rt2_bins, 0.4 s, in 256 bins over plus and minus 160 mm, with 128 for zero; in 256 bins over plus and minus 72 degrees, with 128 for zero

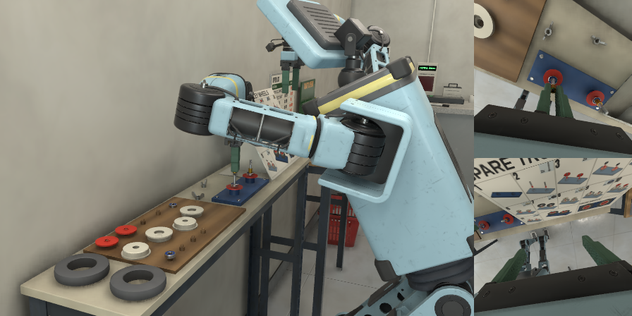R 365 -300 285, 0 0 -100, 0 -100 0, 110. L 423 34 85, 0 0 -100, 24 -97 0, 11. Base. Camera -41 1190 421, 36 -90 -24, -93 -38 2

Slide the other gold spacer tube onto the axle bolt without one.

0 128 128 128 128 128 128 0 128 128 106 128 128 128 255 128 128 128
